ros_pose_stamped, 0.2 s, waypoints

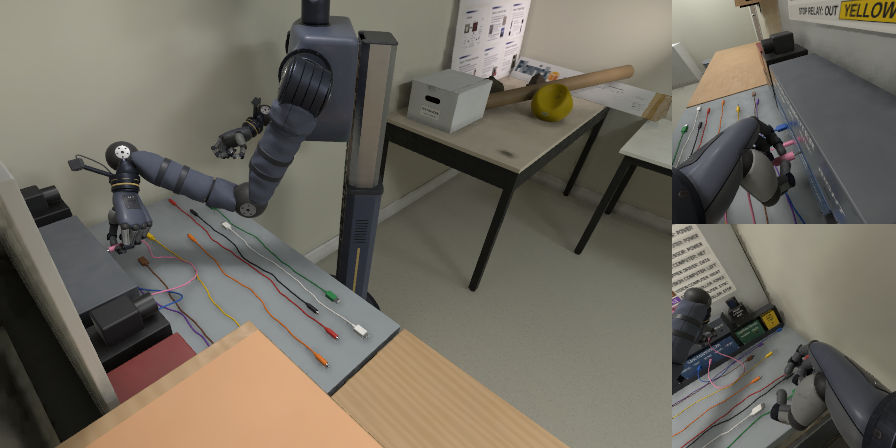R 319 -84 161, 0 87 -50, 100 1 0, 13, tips 17 27 107, 17 67 108, 6 43 74, -10 40 66, -21 39 59. L 497 372 154, 33 31 -89, 69 -73 0, 1, tips 18 -34 107, 18 -56 108, 7 -44 66, -10 -42 59, -21 -41 53. Base. Camera 58 1108 786, -7 -80 -59, -100 4 6
right_pose: {position: {x: 0.3189, y: -0.0840, z: 0.1610}, orientation: {x: -0.611, y: -0.615, z: -0.353, w: 0.353}}
right_gripper: {position: 0.0134}
right_thumb: {thumb_x: 0.0168, thumb_y: 0.0269, thumb_z: 0.1067}
right_index: {index_x: 0.0173, index_y: 0.0673, index_z: 0.1080}
right_middle: {middle_x: 0.0064, middle_y: 0.0432, middle_z: 0.0740}
right_ring: {ring_x: -0.0098, ring_y: 0.0402, ring_z: 0.0658}
right_little: {little_x: -0.0210, little_y: 0.0387, little_z: 0.0593}
left_pose: {position: {x: 0.4974, y: 0.3722, z: 0.1545}, orientation: {x: -0.904, y: -0.360, z: -0.215, w: 0.085}}
left_gripper: {position: 0.0008}
left_thumb: {thumb_x: 0.0182, thumb_y: -0.0343, thumb_z: 0.1065}
left_index: {index_x: 0.0185, index_y: -0.0562, index_z: 0.1082}
left_middle: {middle_x: 0.0065, middle_y: -0.0440, middle_z: 0.0661}
left_ring: {ring_x: -0.0098, ring_y: -0.0422, ring_z: 0.0591}
left_little: {little_x: -0.0212, little_y: -0.0406, little_z: 0.0535}
base: {forward: 0.0000, left: 0.0000, turn_left: 0.000}

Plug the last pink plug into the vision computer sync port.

right_pose: {position: {x: 0.3189, y: -0.0841, z: 0.1610}, orientation: {x: -0.611, y: -0.615, z: -0.353, w: 0.353}}
right_index: {index_x: 0.0177, index_y: 0.0678, index_z: 0.1081}
right_middle: {middle_x: 0.0064, middle_y: 0.0438, middle_z: 0.0735}
right_ring: {ring_x: -0.0098, ring_y: 0.0401, ring_z: 0.0658}
right_little: {little_x: -0.0207, little_y: 0.0387, little_z: 0.0593}
left_pose: {position: {x: 0.4986, y: 0.3741, z: 0.1551}, orientation: {x: -0.909, y: -0.358, z: -0.197, w: 0.078}}
left_gripper: {position: 0.0003}
left_thumb: {thumb_x: 0.0190, thumb_y: -0.0376, thumb_z: 0.1052}
left_index: {index_x: 0.0196, index_y: -0.0529, index_z: 0.1069}
left_middle: {middle_x: 0.0065, middle_y: -0.0440, middle_z: 0.0663}
left_little: {little_x: -0.0208, little_y: -0.0407, little_z: 0.0536}
